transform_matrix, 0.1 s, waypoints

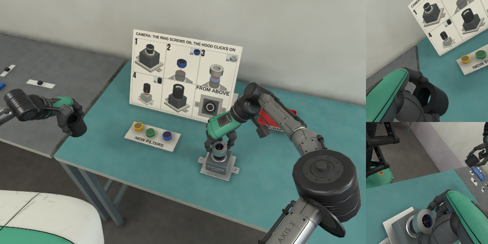R 530 -284 907, 0 0 -100, -17 99 0, 26, tips 15 19 124, 15 75 125, 6 45 63, -10 42 56, -22 42 51. L 595 179 972, 0 0 -100, -99 17 0, 49, tips 15 -13 124, 24 -78 125, 7 -76 125, -10 -43 56, -22 -42 51. Camera 30 -218 1636, 64 5 -77, 1 -100 -6
right matrix: -0.986 -0.170 0.003 0.530 -0.170 0.986 -0.001 -0.284 -0.003 -0.002 -1.000 0.907; gripper: 0.026; thumb: 0.015 0.019 0.124; index: 0.015 0.075 0.125; middle: 0.006 0.045 0.063; ring: -0.010 0.042 0.056; little: -0.022 0.042 0.051
left matrix: -0.171 -0.985 -0.001 0.595 -0.985 0.171 -0.001 0.179 0.001 0.001 -1.000 0.972; gripper: 0.049; thumb: 0.015 -0.013 0.124; index: 0.024 -0.078 0.125; middle: 0.007 -0.076 0.125; ring: -0.010 -0.043 0.056; little: -0.022 -0.042 0.051

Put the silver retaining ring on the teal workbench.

right matrix: -0.986 -0.168 0.002 0.530 -0.168 0.986 -0.002 -0.284 -0.002 -0.002 -1.000 0.910; gripper: 0.012; thumb: 0.016 0.041 0.119; index: 0.018 0.055 0.121; ring: -0.011 0.042 0.056; little: -0.021 0.041 0.051
left matrix: -0.185 -0.983 -0.001 0.595 -0.983 0.185 0.004 0.179 -0.004 0.002 -1.000 0.973; gripper: 0.035; thumb: 0.019 -0.055 0.111; index: 0.020 -0.056 0.121; middle: 0.007 -0.057 0.119; little: -0.021 -0.041 0.052
